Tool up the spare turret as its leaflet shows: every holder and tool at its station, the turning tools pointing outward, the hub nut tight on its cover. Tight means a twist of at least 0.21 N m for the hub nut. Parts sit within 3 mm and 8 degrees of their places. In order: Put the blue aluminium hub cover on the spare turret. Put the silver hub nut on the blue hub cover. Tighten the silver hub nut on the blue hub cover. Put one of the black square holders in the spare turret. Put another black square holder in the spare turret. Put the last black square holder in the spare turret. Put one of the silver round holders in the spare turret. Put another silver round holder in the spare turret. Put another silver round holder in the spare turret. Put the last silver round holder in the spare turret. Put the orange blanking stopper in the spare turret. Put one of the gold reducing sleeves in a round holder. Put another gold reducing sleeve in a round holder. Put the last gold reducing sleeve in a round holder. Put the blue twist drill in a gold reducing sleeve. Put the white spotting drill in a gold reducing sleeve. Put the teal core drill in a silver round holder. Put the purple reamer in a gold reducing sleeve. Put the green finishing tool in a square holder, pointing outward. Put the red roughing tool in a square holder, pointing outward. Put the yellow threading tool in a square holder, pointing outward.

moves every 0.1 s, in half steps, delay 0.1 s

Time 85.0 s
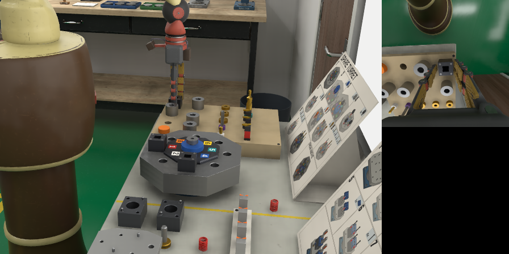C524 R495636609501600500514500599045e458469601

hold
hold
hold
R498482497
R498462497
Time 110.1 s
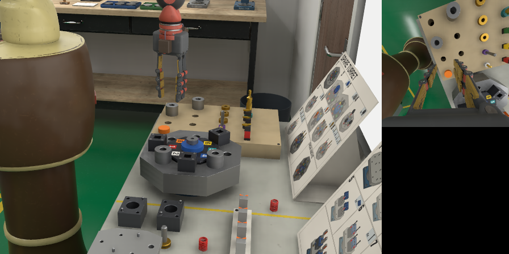C524 R492620581501600499592499461048e446456583

R501512575
R501524546
R501532522
R499532506
R499524498502500499500
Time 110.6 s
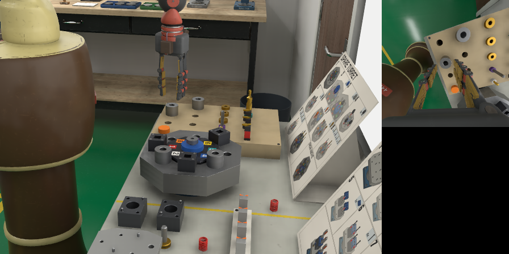C524 R492626592500600499592500461048e450460589

R499510498
hold
hold
hold
R499498498
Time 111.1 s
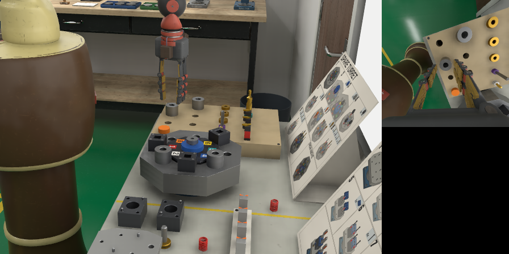C524 R492628592501600500592499461048e452462590

hold
R500500497
R499500496
hold
hold
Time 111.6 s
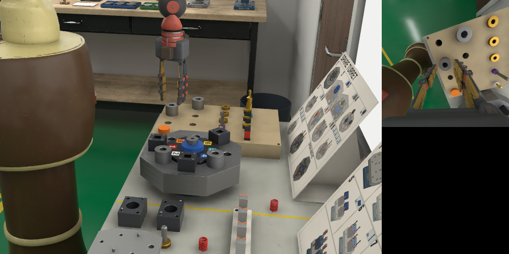C524 R493629592501600500592499461048e453463589

R499496498
hold
R499500498
R497506500
R498514501
R500522500
R499526498
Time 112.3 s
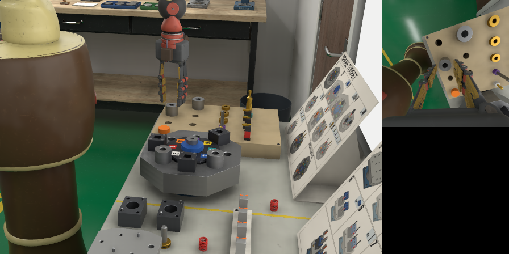C524 R493631592501600500592499461048e455465590

R499520498
R497512500500500500481
R497506500
hold
R499498498500500497500
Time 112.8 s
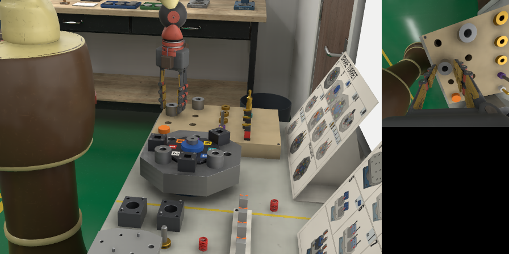C524 R493636592500600500592500461048e458468590

hold
hold
hold
hold
R500480500
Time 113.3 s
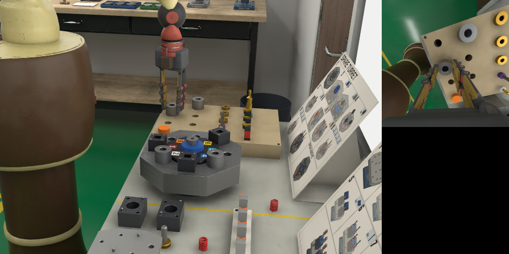C524 R492636592501600500592499461039e457468590

R499462498
R499434498
R499414498
R501404494
R504404485
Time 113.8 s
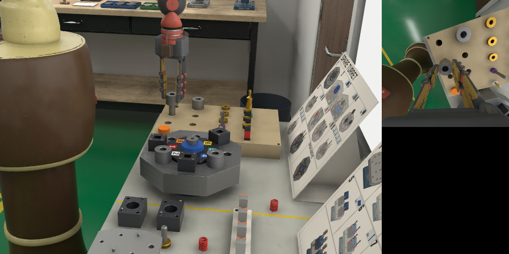C524 R493624592501600500592499461039e449459589

R516416460
R527436434
R541464408
R550484387
R555494373
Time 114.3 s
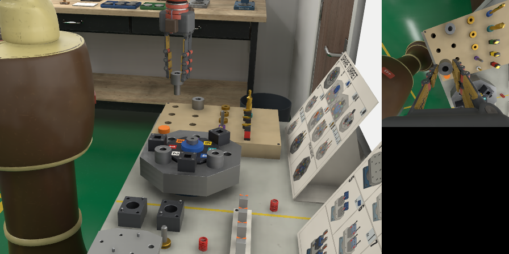C524 R498606579501600501592499461039e439450582

R553496370
R553494370
R553492373
R553494373
R553496373
